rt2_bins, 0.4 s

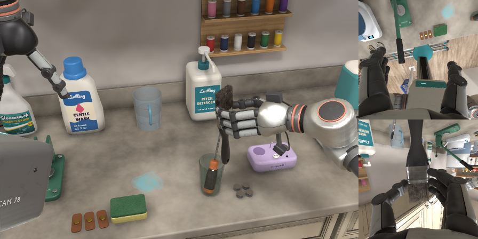R 592 -278 1208, 46 85 -26, -88 47 -4, 43, tips 0 -31 144, 23 27 146, 0 30 146, -23 30 147. L 465 135 1319, 0 0 -100, 0 -100 0, 126, tips 0 76 145, 23 -74 147, 0 -74 147, -23 -74 147. Base. Camera -93 -245 1670, 81 10 -58, 12 -99 -1

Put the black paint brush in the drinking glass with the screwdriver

0 133 134 115 129 126 130 199 128 128 128 128 128 128 128 128 128 128 128 128 128 128 128 128 128 128 0 128 128 128 128 128 128 128 128 128 128 128 128 128 128 128
